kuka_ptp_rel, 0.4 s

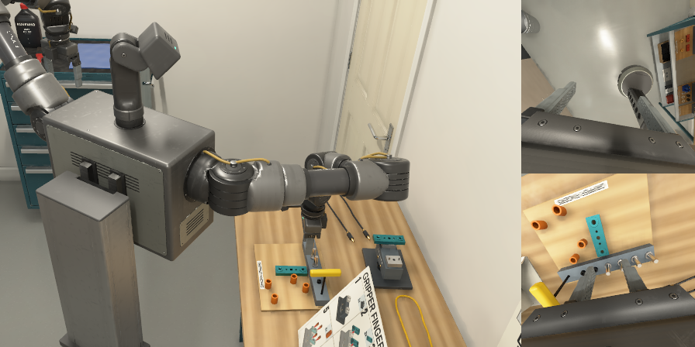R joints 88 51 -113 120 -68 -14 36, 411 -334 115, 1 0 -100, 86 51 0, 48. L joints 1 137 -7 116 -60 39 124, 345 530 446, 0 0 -100, 0 -100 0, 110. Torso joints 925. Base. Camera -741 -729 1201, 74 37 -57, 48 -87 6

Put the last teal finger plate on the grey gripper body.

R: PTP_REL {A1 -6.13, A2 -6.07, A3 -2.33, A4 3.41, A5 2.04, A6 -8.36, A7 8.11}
L: PTP_REL {A1 0.20, A2 -0.08, A3 0.08, A4 0.55, A5 0.05, A6 -0.29, A7 0.47}
SET_torso({t1 1.9})
